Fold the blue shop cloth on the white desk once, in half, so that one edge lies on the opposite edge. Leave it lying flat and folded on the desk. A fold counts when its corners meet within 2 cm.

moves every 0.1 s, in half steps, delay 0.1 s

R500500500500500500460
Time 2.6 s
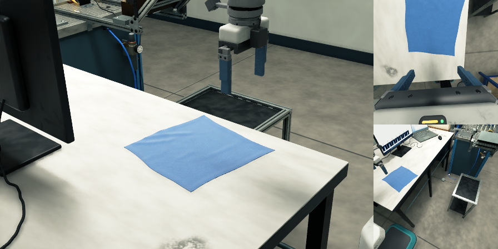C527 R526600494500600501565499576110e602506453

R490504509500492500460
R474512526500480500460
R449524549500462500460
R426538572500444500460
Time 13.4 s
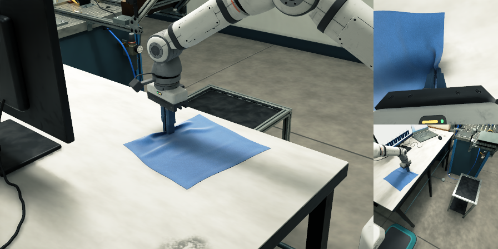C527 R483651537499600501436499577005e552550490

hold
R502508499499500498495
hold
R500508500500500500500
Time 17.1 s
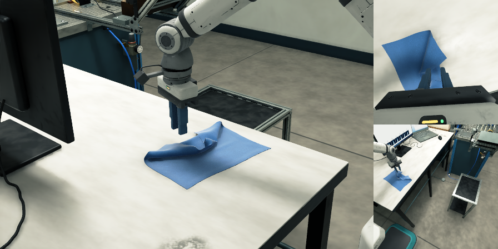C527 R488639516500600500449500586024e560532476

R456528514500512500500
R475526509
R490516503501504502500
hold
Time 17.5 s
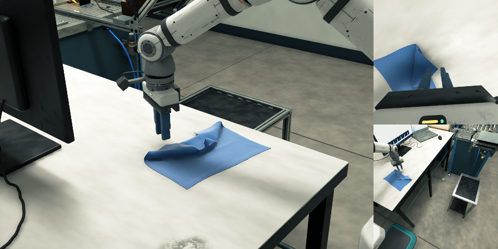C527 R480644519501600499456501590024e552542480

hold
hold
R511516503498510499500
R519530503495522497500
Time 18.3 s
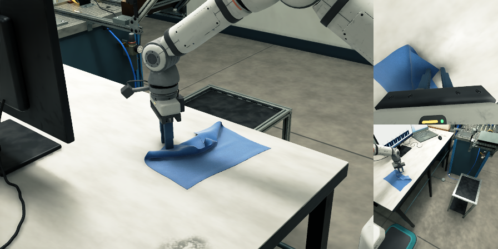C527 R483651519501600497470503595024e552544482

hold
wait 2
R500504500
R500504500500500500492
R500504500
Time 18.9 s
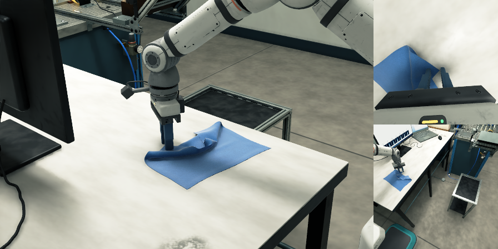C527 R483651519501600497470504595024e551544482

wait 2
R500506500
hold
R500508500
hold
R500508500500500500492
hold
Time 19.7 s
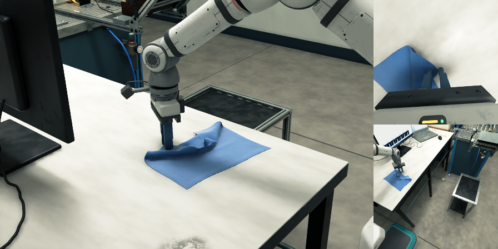C527 R483651519501600496471504595017e551545482

hold
hold
R501506502500500500495
hold
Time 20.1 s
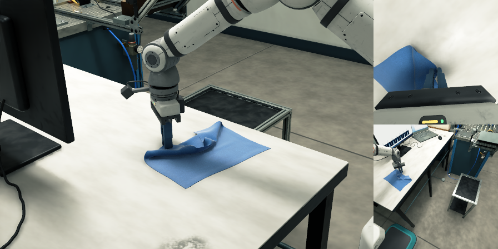C527 R483651519501600496471504595004e551545482

R501508502
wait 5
R499488498505500503500
R502472493509500504500
R506446476509506502500
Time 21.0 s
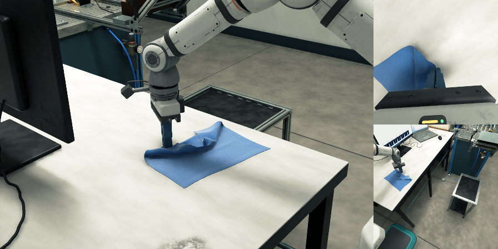C527 R483650519501600497471503596002e552544481

R515430456504512499500
R521428434504518501500
R529440417509520502500
R539460406515520502500
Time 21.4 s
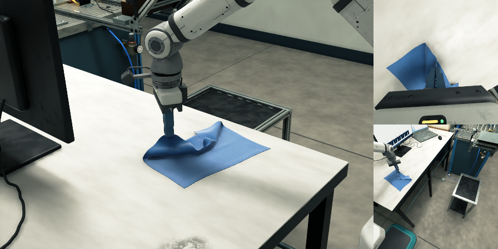C527 R485638511499600502478498598002e558533474

R545478409519520501500
R543494428517516502500
R530502450513512501500
R514506475
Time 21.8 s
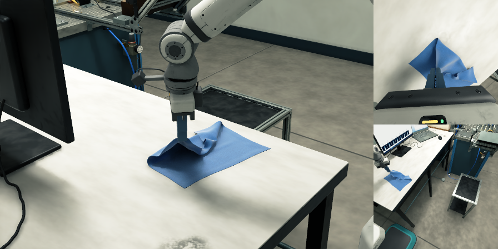C527 R493632493498599514491486599002e567522461

hold
R502500499
hold
hold
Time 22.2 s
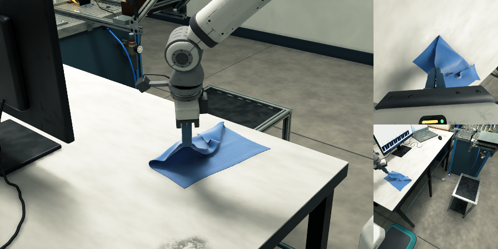C527 R495633490499599517494483598002e568521458

hold
R503518472508512500500
R506536446516522500500
R499554436522526498500
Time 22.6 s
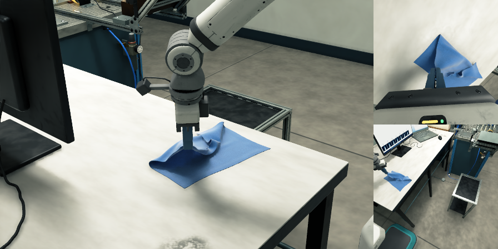C527 R496635487500598520499480598002e568521457

R488560449520522499500
R483556467514516498500
R486542479510508499522
R493522489
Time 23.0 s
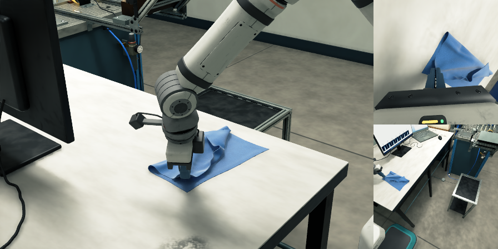C527 R493647477505595532512468594002e559526450

hold
hold
R501498502500500500500
hold
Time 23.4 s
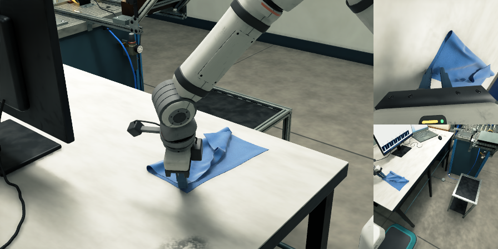C527 R493648477505594534513466593024e556528449

hold
R500494500
R500484500496500501500
R501470498478500502500
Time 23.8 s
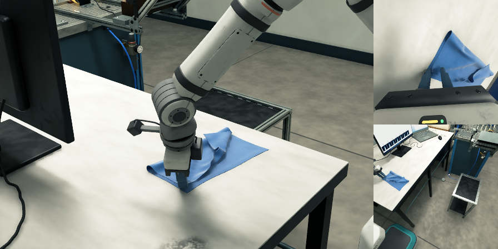C527 R493648477505594534512466593024e556528449

R501458498460500505500
R500458506466500505500
R502462516485498504500
R508466535496486499500
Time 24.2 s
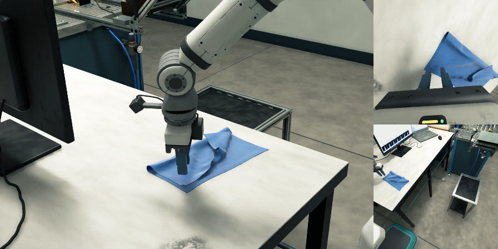C527 R493640477502599514513486598024e562524454

R514466558498472499500
R518470582495458497500
R522476594493448498500
R521486600493444498500
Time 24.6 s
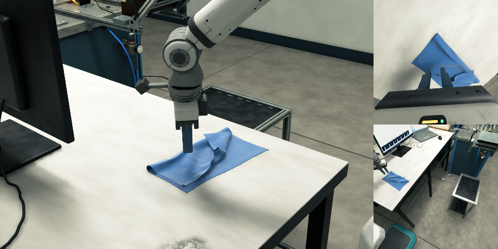C527 R496633490501599511491489599024e567521459

R518494603493444498500
R515504602493444498500
R513512600493444498500
R508524591493442498500
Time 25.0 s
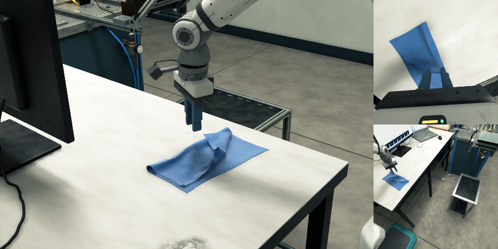C527 R499633511499600505453495588024e569523470

R502532576495444497500
R497534551495456497500
R495528528498470499500
R495516514500484500500
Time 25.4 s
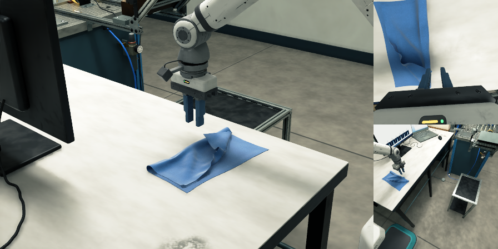C527 R500639525500600500425500567024e565530480

hold
R500500500500498500500
hold
hold
R510504497496490495500
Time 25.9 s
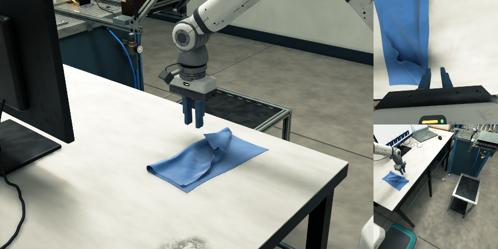C527 R499641526500600500422500563024e564532482

R521510494495480491500
R528520495492474486500
R529524494491472484500
R526526495490474486500
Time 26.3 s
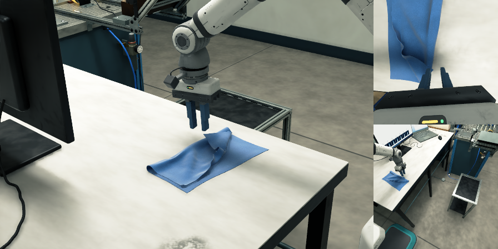C527 R504643525508600496414509551024e563533483

R521522494492478488500
R518514491496486493500
R515510488
R515506486501500504500
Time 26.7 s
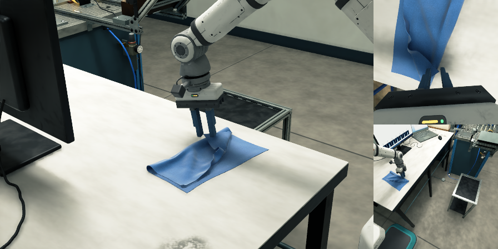C527 R508647524516599494409517539024e561536484

R513504486502500508496
R509506489505500511500
R505510495506500513500
R501512498506500513500
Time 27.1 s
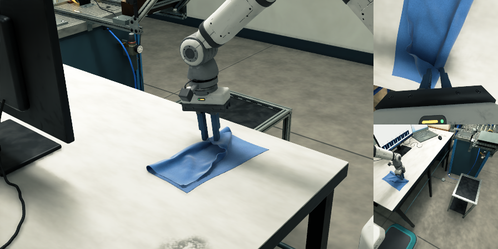C527 R510649521510599496408511539020e563533483

R500508500505500509500
R500504500504500505500
hold
hold
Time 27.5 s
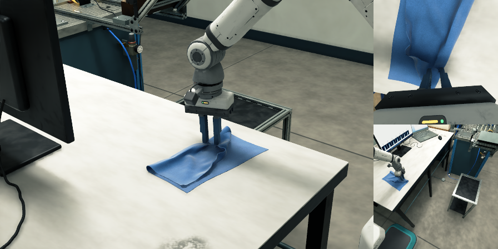C527 R510650521504600499408504539020e565531482

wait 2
R502502499
R502504499500500500507
R502504499
R504504499501500502514
R506504498
R509504495501500502503
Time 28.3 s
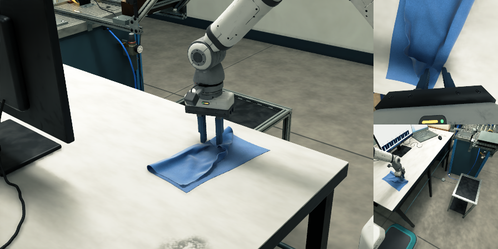C527 R510651521504600499408504539034e565531482

R509504495
R507504496
R506504498
hold
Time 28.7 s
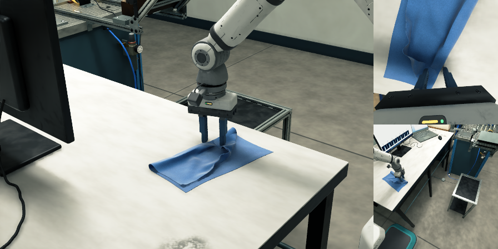C527 R512651521503600499408503539037e566530481

hold
R500500500501500502500
R500496500505502511500
R502494499508502523496
R504492499513500534500
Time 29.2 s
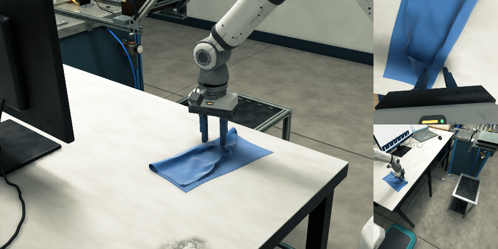C527 R512650521500600501408500539037e568528481

R504492499517500539500
R504492499516500537500
R504492499515500531500
R504496501509500518500
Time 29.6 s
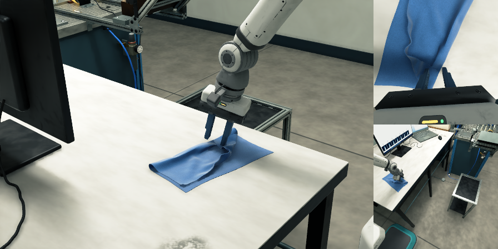C527 R512649520475596510411473538033e575522477

hold
R501500502501500502500
hold
R500500500
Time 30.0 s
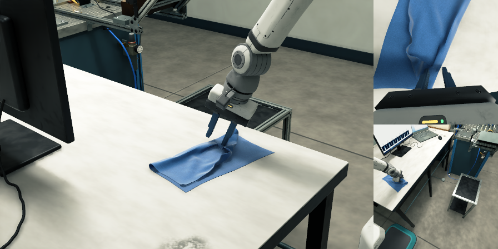C527 R513648520467593514414464537033e577520477

R499500498499502498497
R499502498496510493500
R502504499492518488493
R503506503491524484500
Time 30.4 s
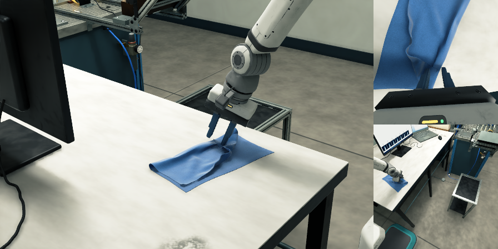C527 R513648520469594514414466539030e577520476

R505504505492524486495
R507502502495514491500
R506500500496506495494
R506500500
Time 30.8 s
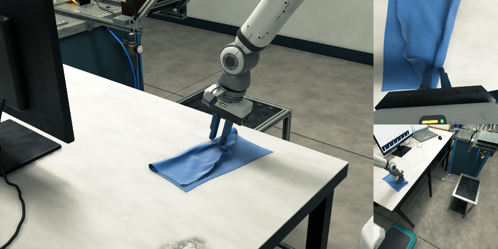C527 R514649521480597513419476553019e575522477

R506498500500500500496
R506494500
R504492499501500502495
R502492499500500500500
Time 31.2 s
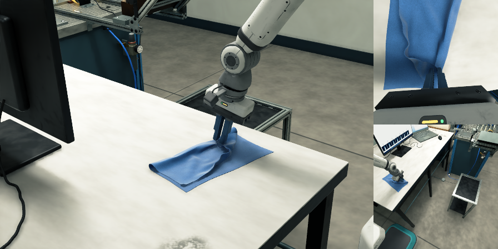C527 R515649521481597513419477553009e575522477

R502492499499500498500
R502492499497500497500
R500496500497500497500
R500498500
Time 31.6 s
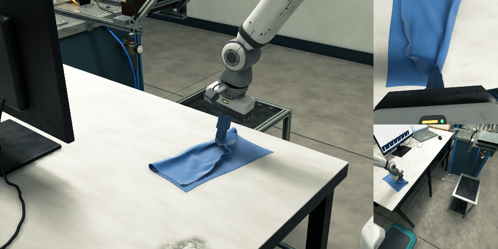C527 R515647521482598512418478554000e576521476

R500498500
R502492499499500498500
R504484499497500497500
R507478496496500495500
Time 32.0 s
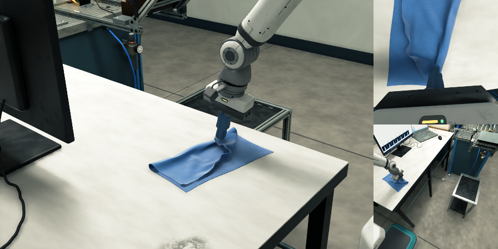C527 R515647521483598511418480554000e576521476

R509478495
R505486496499500498500
hold
R500500500
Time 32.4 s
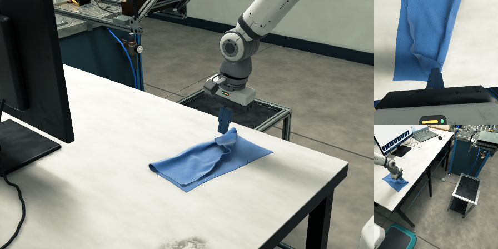C527 R517643520485598510418483554000e578519475

hold
R502498499500500500532
hold
hold
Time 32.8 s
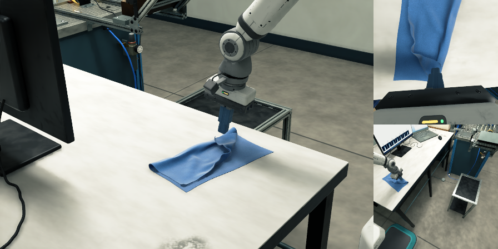C527 R517643520486599509418483554000e578519475

hold
hold
hold
hold
